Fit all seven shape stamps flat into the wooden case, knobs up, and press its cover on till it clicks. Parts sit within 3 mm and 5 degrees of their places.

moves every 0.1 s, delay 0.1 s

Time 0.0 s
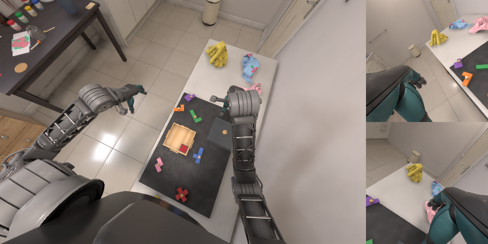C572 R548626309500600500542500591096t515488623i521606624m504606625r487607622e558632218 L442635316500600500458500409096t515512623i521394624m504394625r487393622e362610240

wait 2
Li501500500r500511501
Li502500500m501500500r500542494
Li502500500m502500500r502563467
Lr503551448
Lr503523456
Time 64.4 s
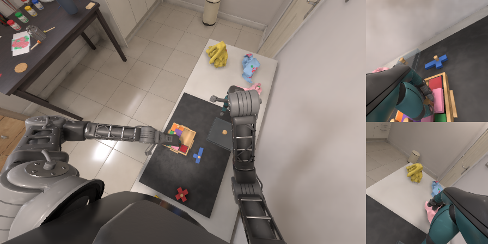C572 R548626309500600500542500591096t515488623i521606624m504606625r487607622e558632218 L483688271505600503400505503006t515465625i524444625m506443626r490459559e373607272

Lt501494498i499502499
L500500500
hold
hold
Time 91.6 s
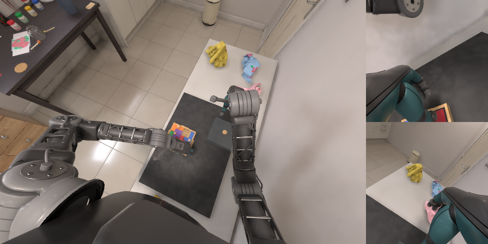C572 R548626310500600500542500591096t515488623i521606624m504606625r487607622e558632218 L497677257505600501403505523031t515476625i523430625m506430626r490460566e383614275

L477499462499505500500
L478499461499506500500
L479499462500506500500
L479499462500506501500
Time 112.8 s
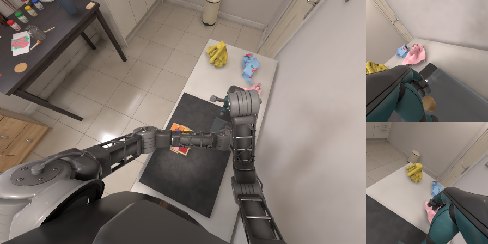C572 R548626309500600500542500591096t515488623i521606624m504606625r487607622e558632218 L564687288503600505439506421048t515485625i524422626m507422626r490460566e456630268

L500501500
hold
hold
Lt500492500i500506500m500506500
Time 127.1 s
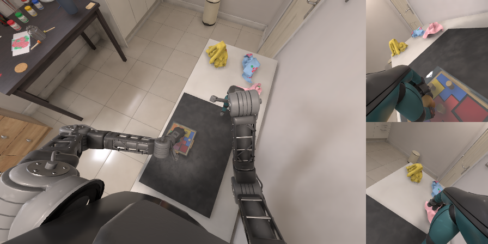C572 R548626309500600500542500591096t515488623i521606624m504606625r487607622e558632218 L492685281500600504440504420015t515468624i523438625m507437625r490457555e387622268

hold
Lt500488496m499506497
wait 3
L500499500
L500500500
L500501500
L500501500
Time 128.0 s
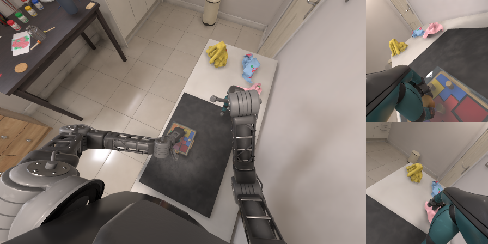C572 R548626309500600500542500591096t515488623i521606624m504606625r487607622e558632218 L492685281500600504440504420015t515468624i523438625m506437625r490457555e387622268

hold
L500501501t501491498m500504499
Lt500497499i500502499m500501499
Lt500501500i500499500m500499500
Lt500503500i500496500m500497500
Lt500505500i500494500m500495500
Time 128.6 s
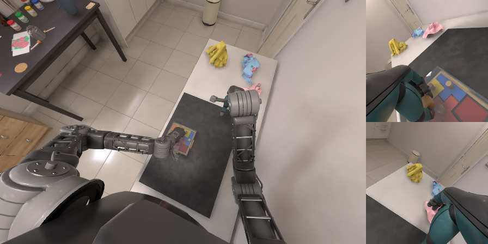C572 R548626309500600500542500591096t515488623i521606624m504606625r487607622e558632218 L492686281500600504440504420017t515470624i523438625m506437625r490457555e387622268

Lt500515500i500485500m500486500r500502504
Lt500517500m500488500r500501505
Lt500517500i500492500r500500506
Lt501512500r500501506
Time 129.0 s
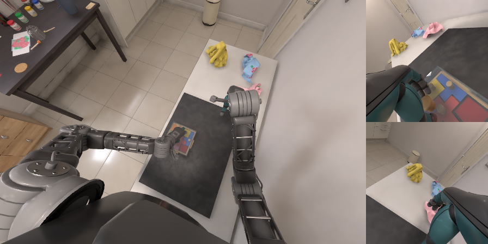C572 R548626309500600500542500591096t515488623i521606624m504606625r487607622e558632218 L492686281500600504440504420044t515482623i523424625m506424625r490458559e387622268

Lt501508501m501500501
Lr500502504
Lt500503501
Lt500502500r500500501
Lt500501500
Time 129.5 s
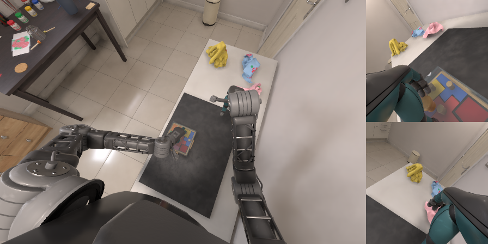C572 R548626309500600500542500591096t515488623i521606624m504606625r487607622e558632218 L492685281500600504440503420051t515489624i523423625m507423626r490460566e387622268

Lt500500501
Lt500499501
L500499499t500498500
L500496499
L500489500t500497500
L500483501t500504500i500493500m500493500
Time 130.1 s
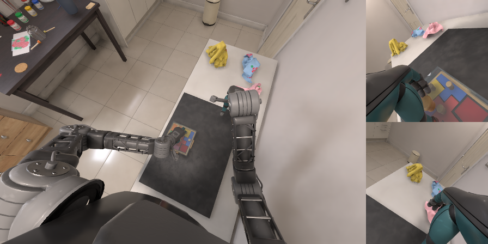C572 R548626309500600500542500591096t515488623i521606624m504606625r487607622e558632218 L492684281500600504440503420049t515487624i523423625m507423626r490460566e387622268

L500477501t500517500i500481500m500481500
L501472500t500525499i500475500m500472500
L500466500t500521498
L498464501t500511498e498491510
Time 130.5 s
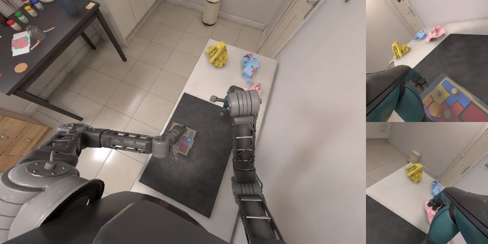C572 R548626309500600500542500591096t515488623i521606624m504606625r487607622e558632218 L492674281500600504440504420091t515506624i524400626m507400626r490460566e386621270

L491467502i500497499
L484472505
L477478508i500498499
L473483510
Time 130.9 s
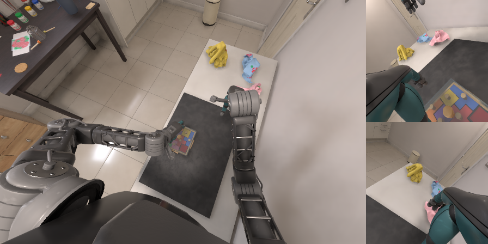C572 R548626309500600500542500591096t515488623i521606624m504606625r487607622e558632218 L488662282500600504440504420096t515512623i524396625m507394626r490460566e383616273

L477490510
L488496505
hold
hold
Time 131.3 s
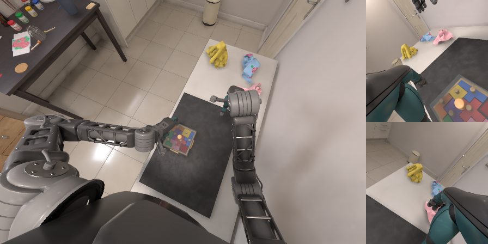C572 R548626309500600500542500591096t515488623i521606624m504606625r487607622e559632218 L481658285500600504440504420096t515512623i523398626m507394626r490460566e374606274

hold
L499500501
hold
hold
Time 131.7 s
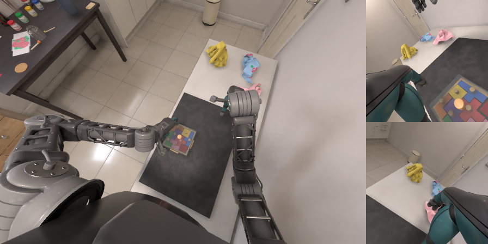C572 R548626309500600500542500591096t515488623i521606624m504606625r487607622e558632218 L481658285500600504440504420096t515512623i523398626m507394626r490460566e374606274

hold
hold
hold
hold
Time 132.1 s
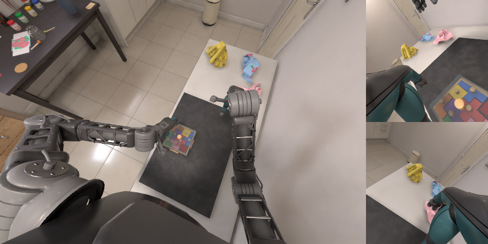C572 R548626309500600500542500591096t515488623i521606624m504606625r487607622e558632218 L481658285500600504440504420096t515512623i523398626m507394626r490460566e374606274

hold
hold
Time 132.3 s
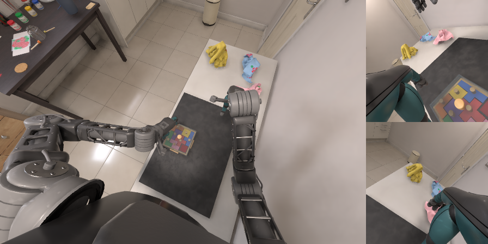C572 R548626309500600500542500591096t515488623i521606624m504606625r487607622e558632218 L481658285500600504440504420096t515512623i523398626m507394626r490460566e374606274

hold
hold
hold
hold
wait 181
done
